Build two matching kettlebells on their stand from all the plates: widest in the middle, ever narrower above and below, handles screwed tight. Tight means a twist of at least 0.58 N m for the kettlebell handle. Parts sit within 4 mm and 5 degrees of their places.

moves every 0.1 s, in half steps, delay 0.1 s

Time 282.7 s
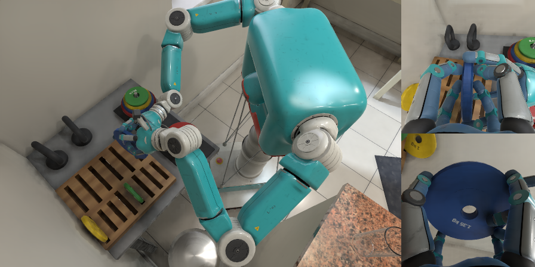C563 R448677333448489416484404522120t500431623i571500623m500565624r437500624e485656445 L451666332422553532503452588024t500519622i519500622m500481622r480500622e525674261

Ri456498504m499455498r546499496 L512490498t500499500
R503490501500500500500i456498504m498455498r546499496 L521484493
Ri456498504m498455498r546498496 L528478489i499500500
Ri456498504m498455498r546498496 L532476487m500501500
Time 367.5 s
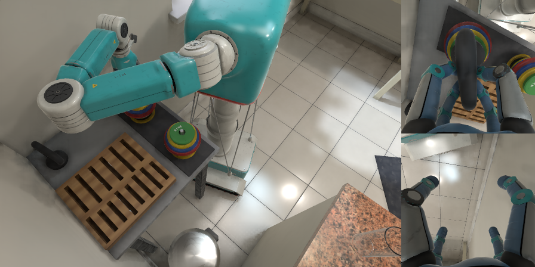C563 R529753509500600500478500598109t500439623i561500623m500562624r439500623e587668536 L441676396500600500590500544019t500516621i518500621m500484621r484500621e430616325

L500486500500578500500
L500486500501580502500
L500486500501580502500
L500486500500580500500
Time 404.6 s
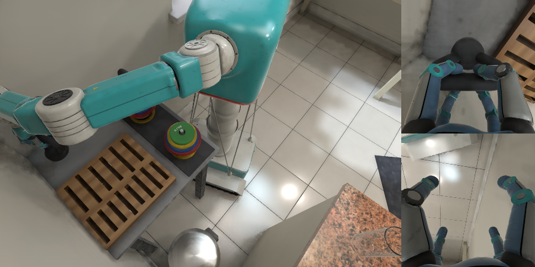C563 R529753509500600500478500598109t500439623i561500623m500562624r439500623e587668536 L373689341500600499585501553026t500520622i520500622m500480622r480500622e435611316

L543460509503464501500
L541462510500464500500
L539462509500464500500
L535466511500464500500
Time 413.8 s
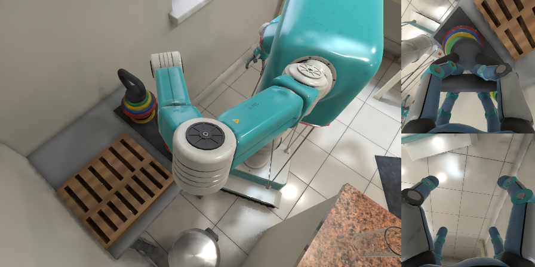C563 R585753489500600500478500597109t500439623i561500623m500562624r439500623e643668517 L483667352500600500440500420024t500519621i518500622m500481621r481500622e503591286

L512492510500464500500i471502480m499529481r531502478
L515492510500466500500i471502480m499529481r531502478
L515492510500468500500i471502480m499529481r531502478
L511492508500472500500i471502480m499529481r531502478
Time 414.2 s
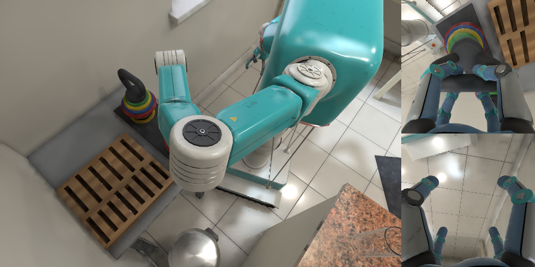C563 R585753489500600500478500597109t500439623i561500623m500562624r439500623e643668517 L485667354500600500463500407024t500518621i518500622m500481621r481500622e502591287

L507492505500480500500i471502480m499529481r531502478e499494507
L506492503500486500500i471502480m499529481r531502478
L505490504500492500500i471502480m499529481r531502478
Li471502480m499529481r531502478
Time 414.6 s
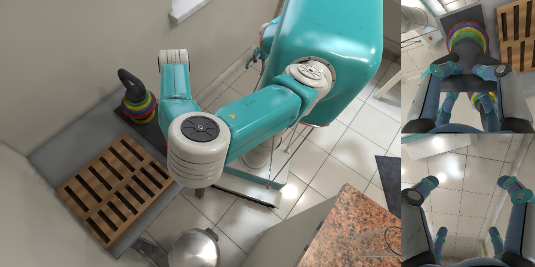C563 R585753489500600500478500597109t500439623i561500623m500562624r439500623e643668517 L486668355500600500479500402024t500518621i518500621m500481621r482500622e501591288

Li471502480m499529481r531502478
L502490499i471502480m499529481r531502478
Li471502480m499529481r531502478
Li471502480m499529481r531502478
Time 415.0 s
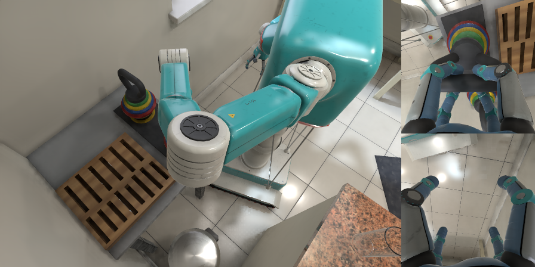C563 R585753489500600500478500597109t500439623i561500623m500562624r439500623e643668517 L487668356500600500480500402024t500518621i518500621m500481621r482500622e501591288

Li471502480m499529481r531502478
Li471503480m499529481r531502478
Li471503480m499529481r531502478
L502490499i471503480m499529481r531502478
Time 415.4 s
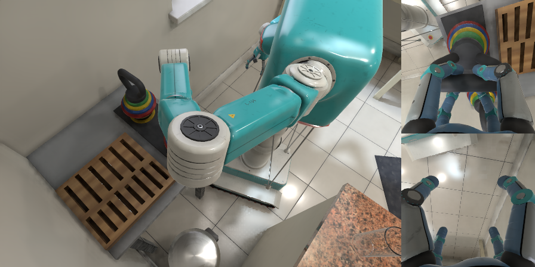C563 R585753489500600500478500597109t500439623i561500623m500562624r439500623e643668517 L487668356500600500480500402024t500518621i518500621m500482621r482500622e501591288

Li471503480m499529481r531502478
Li471503480m499529481r531503478
Li471503480m499529481r531503478
L502496499i471503480m499528481r531503478
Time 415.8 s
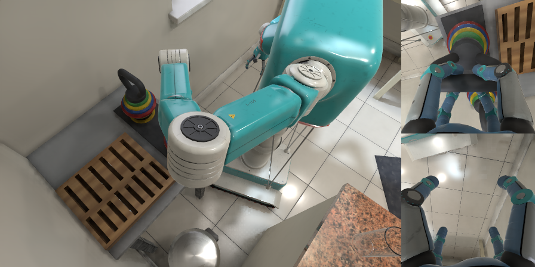C563 R585753489500600500478500597109t500439623i561500623m500562624r439500623e643668517 L487668356500600500480500402024t500518621i518500621m500482621r482500622e501591288

L502504499i471503480m499528481r531503478
L502508499i471503480m499528481r531503478
L501506497i471503480m499528481r531503478
L501500497i471503480m499528481r531503478
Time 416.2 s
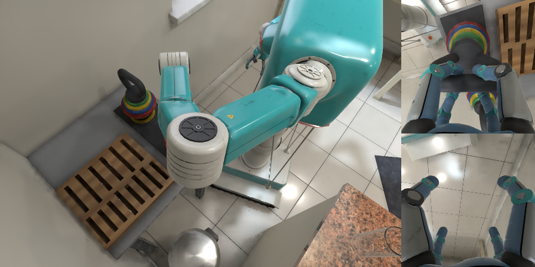C563 R585753489500600500478500597109t500439623i561500623m500562624r439500623e643668517 L486670355500600500480500402023t500518621i518500621m500482621r482500622e501592288

Li471503480m499528481r531503478
Li471503480m499528481r531503478
Li471503480m499528481r531503478
Li471503480m499528481r531503478
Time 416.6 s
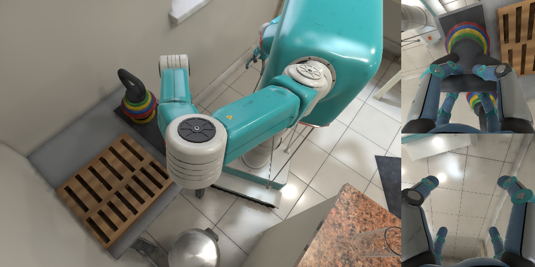C563 R585753489500600500478500597109t500439623i561500623m500562624r439500623e643668517 L486671355500600500480500402023t500518621i518500621m500482621r482500622e500592288

L501492502i471503480m499528481r531503478
L502494504t500480488i471503480m499528481r531503478
L502498504i471503481m499528482r531503478
L503500501i471503481m499528482r531503478
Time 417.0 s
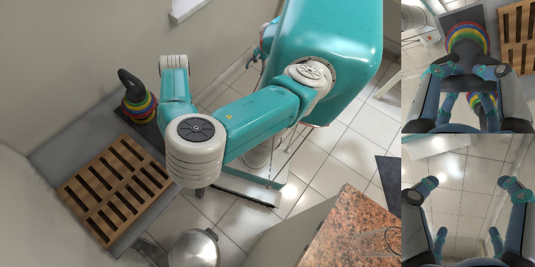C563 R585753489500600500478500597109t500439623i561500623m500562624r439500623e643668517 L486672355500600500480500402023t500518621i518500621m500482621r482500622e500593289

L502500499i471503481m499528482r531503478
L502498499i471503481m499528482r531503478
L503496501i471503481m499528482r531503478
L503496501i471503481m499528482r531503478
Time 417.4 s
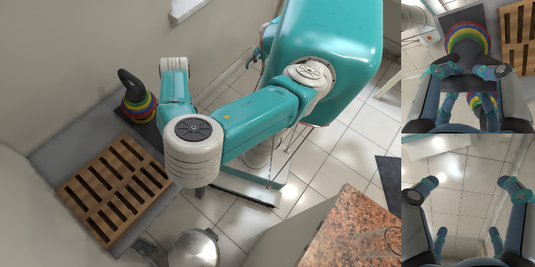C563 R585753489500600500478500597109t500439623i561500623m500562624r439500623e643668517 L486674355500600500480500402023t500518621i518500621m500482621r482500622e499594289

Li471503481m499528482r531503478
Li471503481m499528481r531503478
L500488500501500502500i471503480m499528481r530503478
Li472503481m499528482r530503478
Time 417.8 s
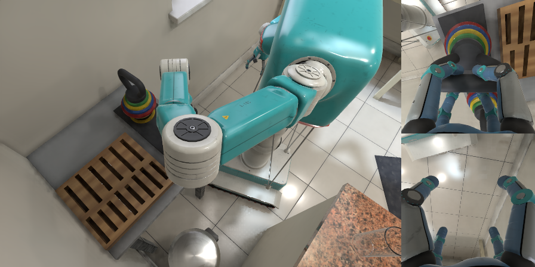C563 R585753489500600500478500597109t500439623i561500623m500562624r439500623e643668517 L486675355500600500480500402023t500518621i517500621m500482621r482500621e499594289

Li472503481m499528482r530503478
L501488502500512500500i472503481m499528482r530503478
L501488502500530500500i472503481m499528482r530503478
L503488501500552500500t500481489i472503481m499528482r530503478e501494502
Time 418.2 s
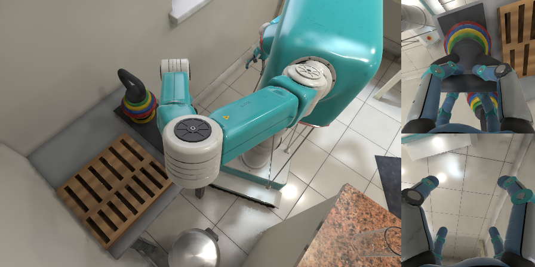C563 R585753489500600500478500597109t500439623i561500623m500562624r439500623e643668517 L486675355500600500477500403022t500518621i517500621m500482621r482500621e499594289

L503490501500570500500i473503481m499527482r530503478
L503490501500578500500t500487493i482500487m500518487r519500487
L502492499500580500500t500489494i483500488r518500489
L502490499500580500500e501496502
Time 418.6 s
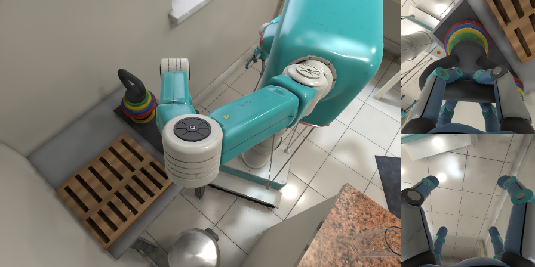C563 R585753489500600500478500597109t500439623i561500623m500562624r439500623e643668517 L486675356500600500435500424001t500508616i505500615m500493616r494500615e499594289

L503490501500578500500t500488493i482500487m500519487r519500487
L504490503500578500500i481500486r520500486
L503492501500580500500t500487492m500520485
L502490499501580502500i480500485r521500485e503496501
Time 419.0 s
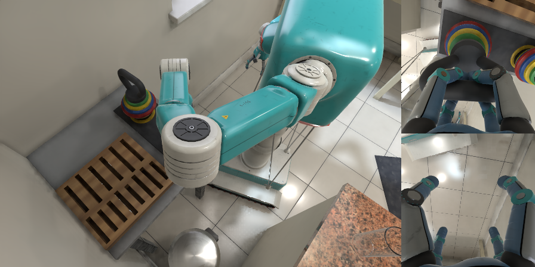C563 R585753489500600500478500597109t500439623i561500623m500562624r439500623e643668517 L487675356500600500404500473001t500508617i505500616m500493617r494500617e499594289

L502490499501580502500t500486492
L503490501500580500500m500521484
L503490501500580500500t500486491r521500484
L503490501500580500500t500485490i479500484m500522484r522500484
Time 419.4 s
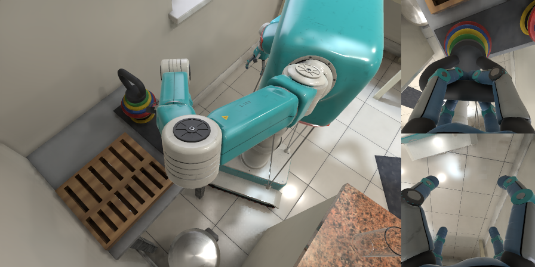C563 R585753489500600500478500597109t500439623i561500623m500562624r439500623e643668517 L487675356500600500406500533001t500508618i505500617m500493617r494500617e499594289

L503490501498580501500e501496502
L504490500498580501500r522500483
L504488500500580500500i478500483m500522483
L502488499500578500500e502496499
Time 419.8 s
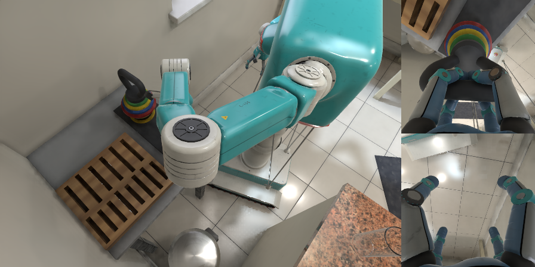C563 R585753489500600500478500597109t500439623i561500623m500562624r439500623e643669517 L488675356500600499441500580001t500508618i505500617m500493618r494500618e499595289

L502490499500578500500
L502490499500580500500
L502492499500580500500r523500482e502496499
L502492499500580500500
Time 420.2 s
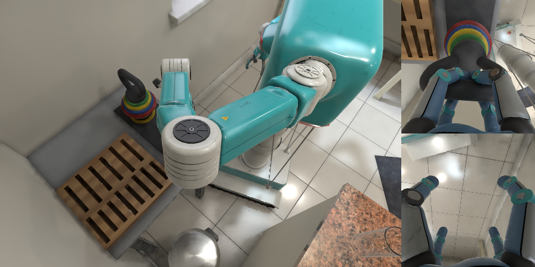C563 R585753489500600500478500597109t500439623i561500623m500562624r439500623e643668517 L488675355500600500496500600001t500508618i505500618m500493618r494500617e499595289

L502490499500580500500
L502490499500580500500i478500482
L502490499500578500500e501496502
L502490499500578500500
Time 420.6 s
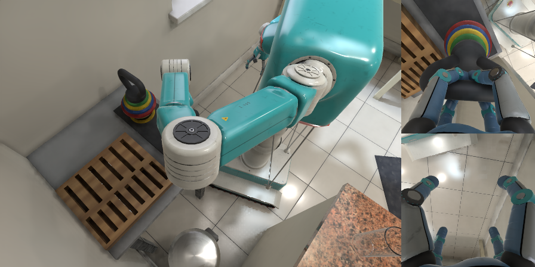C563 R585753489500600500478500597109t500439623i561500623m500562624r439500623e643668517 L488675355500600500553500585001t500508618i505500618m500493618r494500617e499595289

L500490500500580500500
L502490499500580500500
L502490499500580500500e503496501
L503490501500580500500
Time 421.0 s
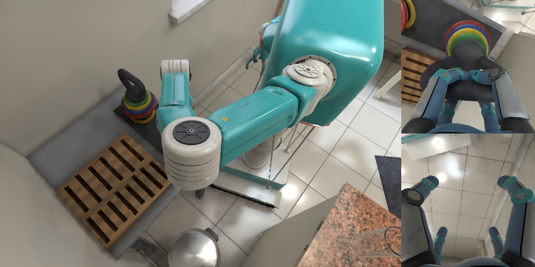C563 R585753489500600500478500597109t500439623i561500623m500562624r439500623e643668516 L487676354500600500591500541001t500508618i505500617m500493618r494500617e499595289

L501490502500578500500
L500490500500580500500
L502490499500580500500e501496502
L502490499501580502500r522500483
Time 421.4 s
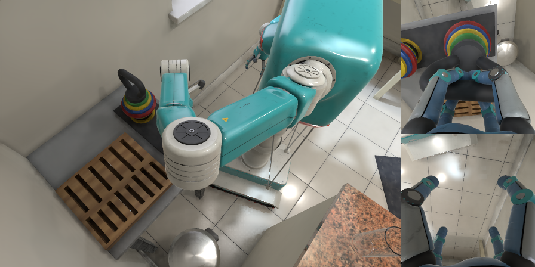C563 R585753489500600500478500597109t500439623i561500623m500562624r439500623e643668517 L487676355500600500598500482001t500508618i505500617m500493618r494500617e499596289

L501490502501580502500
L501490502500580500500
L500490500500578500500e501496502
L502490499500566500500
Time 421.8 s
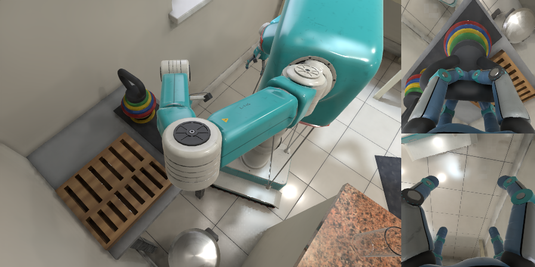C563 R585753489500600500478500597109t500439623i561500623m500562624r439500623e643668517 L486676355500600500571500429001t500507618i504500617m500493618r494500617e499596289

L502490499498550501500
L503490501500528500500
hold
L502490499501502502500
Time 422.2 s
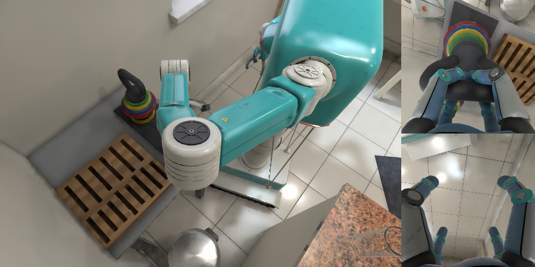C563 R585753489500600500478500597109t500439623i561500623m500562624r439500623e643668517 L486676355500600500539500408001t500507618i504500617m500493618r494500617e499596289

L502490499
hold
hold
L503484501r522499483
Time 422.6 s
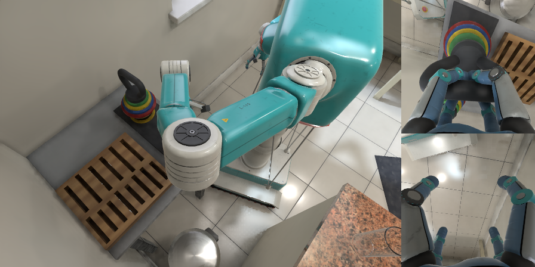C563 R585753489500600500478500597109t500439623i561500623m500562624r439500623e643668517 L486676355500600500538500408001t500507618i504500617m500493618r494500617e499596288

L503478501r522499483
L500478500500490500500r522499483
L500484500500476500500m499522483r522499483
L503490501500462500500i478499481m499522483r522499483
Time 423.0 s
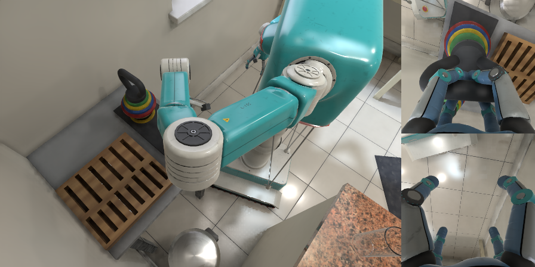C563 R585753489500600500478500597109t500439623i561500623m500562624r439500623e643668517 L486674355500600500541500409001t500507618i504500617m500493618r494500617e500595288

L503490501500450500500i478499481m499522483r522499483e501494502
L503490501500434500500i478499481m499522483r522499483
L503490501500422500500i478499481m499522483r522499483
L502490499500418500500i478499481m499522483r522499483e501496502
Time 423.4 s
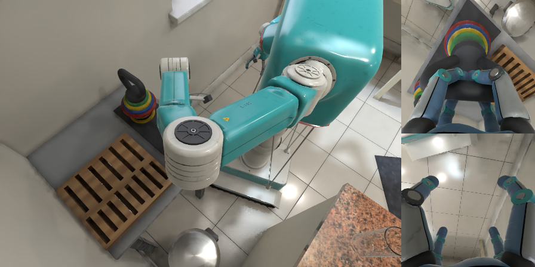C563 R585753489500600500478500597109t500439623i561500623m500562624r439500623e643668517 L486674355500600500572500430001t500507618i504500617m500493618r494500617e499594289

L502490499501416502500i478499481m499522483r522499483
L503488501501416502500i478499481m499522483r522499483
L503490501500418500500i478499481m499522483r522499483e501496502
L502490499500418500500i478499481m499522483r522499483
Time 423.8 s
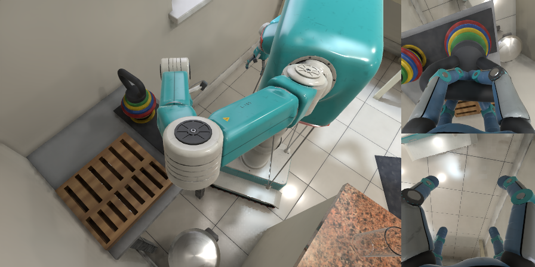C563 R585753489500600500478500597109t500439623i561500623m500562624r439500623e643668517 L487674355500600500599500486001t500507618i504500617m500493618r494500617e499594288

L500490500500416500500i478499481m499522483r522499483
L502488499500416500500i478499481m499522483r522499483e501496502
L503490501501418502500i478499481m499522483r522499483
L503490501501418502500i478499481m499522483r522499483
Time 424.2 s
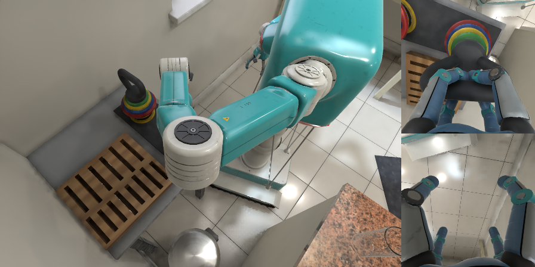C563 R585753489500600500478500597109t500439623i561500623m500562624r439500623e643668517 L487674354500600500589500546001t500507618i504500617m500493618r494500617e499594289

L502490499500416500500i478499481m499522483r522499483e503496501
L502490499500416500500i478499481m499522483r522499483
L503490501500416500500i478499481m499522483r522499483
L503488501500416500500i478499481m499522483r522499483e501494502
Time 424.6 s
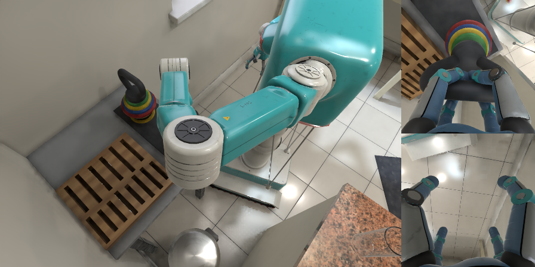C563 R585753489500600500478500597109t500439623i561500623m500562624r439500623e643668517 L487674355500600500545500589001t500507618i504500617m500493618r495500617e500594289

L503490501500416500500i478499481m499522483r522499483
L501490502501416502500i478499481m499522483r522499483
L502490499498418501500i478499481m499522483r522499483
L502490499500418500500i478499481m499522483r522499483e502494504
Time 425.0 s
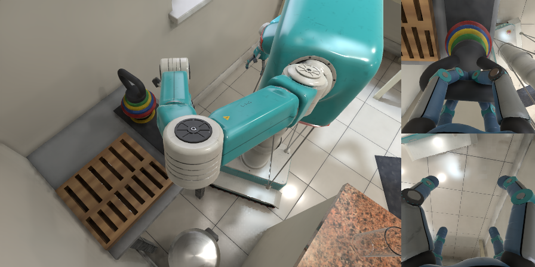C563 R585753489500600500478500597109t500439623i561500623m500562624r439500623e643668517 L487674355500600500483500599001t500507618i504500617m500493618r495500617e499594289

L503490501500416500500i478499481m499522483r522499483
L503488501500416500500i478499481m499522483r522499483
L502488499500416500500i478499481m499522483r522499483
L502490499500416500500i478499481m499522483r522499483e501496502
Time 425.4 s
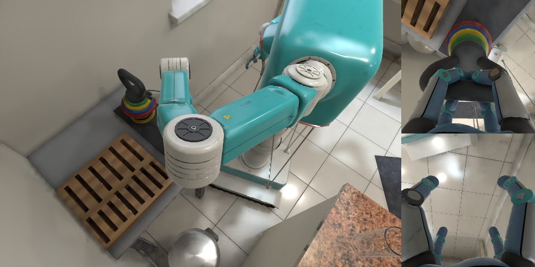C563 R585753489500600500478500597109t500439623i561500623m500562624r439500623e643668517 L487674355500600500429500570001t500507618i504500617m500493618r495500617e500593289

L502490499500416500500i478499481m499522483r522499483
L501490502500418500500i478499481m499522483r522499483
L503490501500418500500i478499481m499522483r522499483
L503490501498416501500i478499481m499522483r522499483e500494504
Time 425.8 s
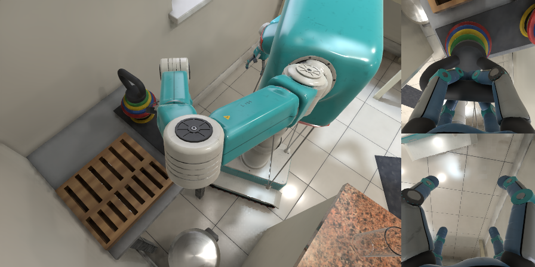C563 R585753489500600500478500597109t500439623i561500623m500562624r439500623e643668517 L487674356500600500401500515001t500507618i504500617m500493618r495500617e500593289

L502490499500416500500i478499481m499522483r522499483
L503490501500416500500i478499481m499522483r522499483
L503490501500416500500i478499481m499522483r522499483e499494503
L501490502500416500500i478499481m499522484r522499483
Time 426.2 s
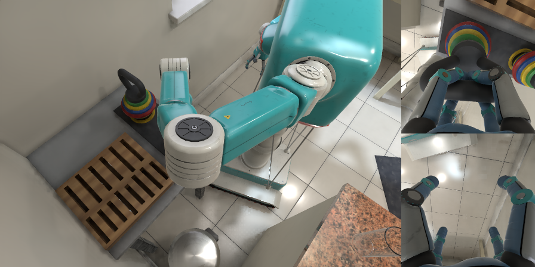C563 R585753489500600500478500597109t500439623i561500623m500562624r439500623e643668517 L487674355500600500411500454001t500507618i504500617m500493618r495500617e500593289

L500488500500418500500i478499481m499522484r522499483
L502490499500426500500i477499481m499522483r522499483
L502490499500436500500i477499481m499522483r522499483
L503490501500450500500i477499481m499522483r522499483e501494502
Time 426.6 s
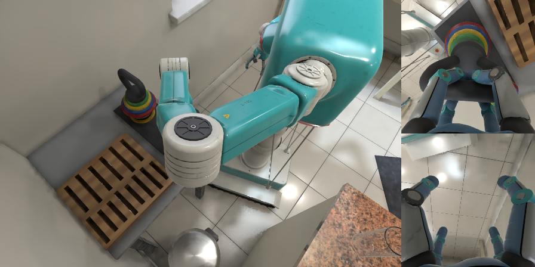C563 R585753489500600500478500597109t500439623i561500623m500562624r439500623e643668517 L486674355500600500453500412001t500507618i504500617m500493618r495500618e499593289

L503488501500464500500i477499481m499522483r522499483
L503488501501480502500i477499480m499522483r522499483
Lt500485490i477499480m499522483r522499483
L502490499500498500500i477499480m499522483r522499483
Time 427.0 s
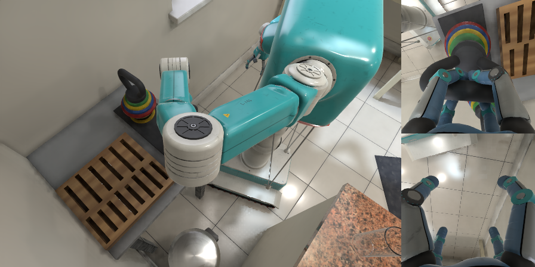C563 R585753489500600500478500597109t500439623i561500623m500562624r439500623e643668517 L486674355500600500480500402001t500507618i504500618m500493618r495500618e499593289

Li477499480m499522483r522499483
Lt500484489i477499480m499522482r523499482
L504492500i477499480m499522482r523498482
L507494501i477499480m499522483r523498483
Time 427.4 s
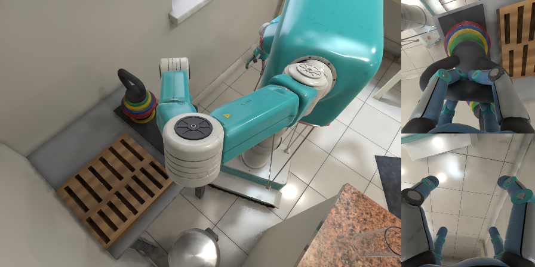C563 R585753489500600500478500597109t500439623i561500623m500562624r439500623e643668517 L486674355500600500481500402001t500507619i504500617m500493618r495500618e500593289

L507494501i477499480m499522483r523498482
L507494501i477499480m499522483r523498482
Li477499480m499523483r523498482
L504490500i477499480m499523483r523498482
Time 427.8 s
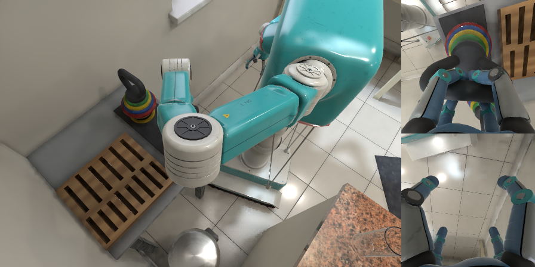C563 R585753489500600500478500597109t500439623i561500623m500562624r439500623e643668517 L487675355500600500481500402000t500507619i504500618m500493618r495500618e499593289

Li477498480m499523483r523498482
Li477498480m498523482r523498482
Li477498480m498523482r523498482
L500494500i477498480m498523482r523498482
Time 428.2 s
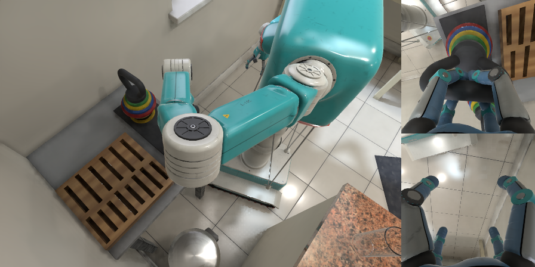C563 R585753489500600500478500597109t500439623i561500623m500562624r439500623e643668517 L488675355500600500481500402000t500507619i504500618m500493618r495500618e499593289

L503496501i477498480m498523482r523498482
L503498501i477498480m498523482r523498482
L502500499i477498480m498523482r523498482
L500500500i477498480m498523482r523498482
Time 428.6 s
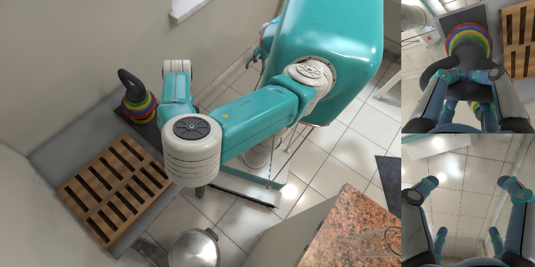C563 R585753489500600500478500597109t500439623i561500623m500562624r439500623e643668517 L488676355500600500481500402000t500507619i504500618m500493618r495500618e499594289

L500498500i477498480m498523482r523498482
L500496500i477498480m498523482r523498482
L500498500i477498480m498523482r523498482
L502500499i477498480m498522482r523498482
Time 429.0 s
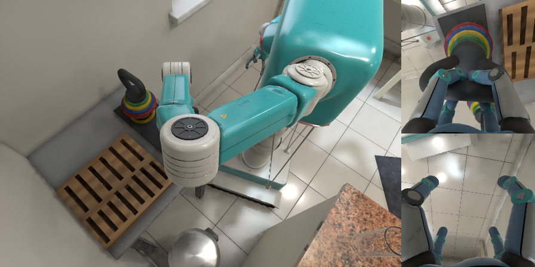C563 R585753489500600500478500597109t500439623i561500623m500562624r439500623e643668517 L487678355500600500481500402000t500507619i504500618m500494618r495500618e498594290

L502500499i477498480m498522482r523498482
Li477498480m498522483r523498482
Li477498480m498522483r523498482
Li477498480m498522483r523498482
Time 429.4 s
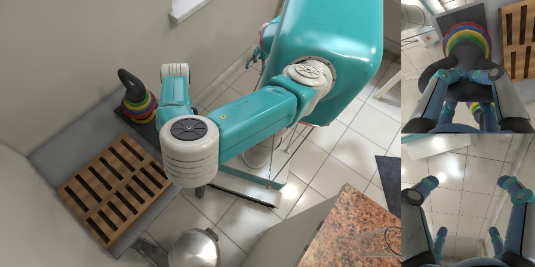C563 R585753489500600500478500597109t500439623i561500623m500562624r439500623e643668517 L486678355500600500481500402000t500507619i504500617m500494618r495500618e498595290

Li477498480m498522483r523498482
L507496501500502500500i477498480m498522483r523498482
L507496501500514500500i477498480m498522483r523498482
L505496502500528500500i477498480m498522483r523498482
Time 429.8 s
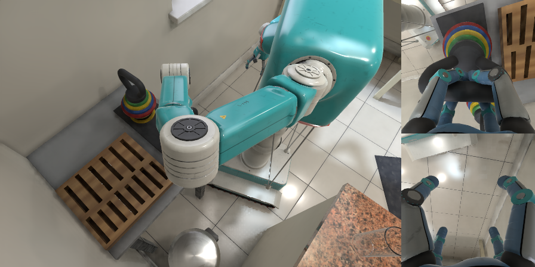C563 R585753489500600500478500597109t500439623i561500623m500562624r439500623e643668517 L486678355500600500479500402000t500507619i504500617m500494618r495500618e498595290

L505496502500548500500i477498480m498522483r523498482e498498505
L505496502500568500500i477498480m498522483r523498482
L505496502500576500500i477498480m498522483r523498482
L507496501500578500500t499484489i477498480m498522483r523498482
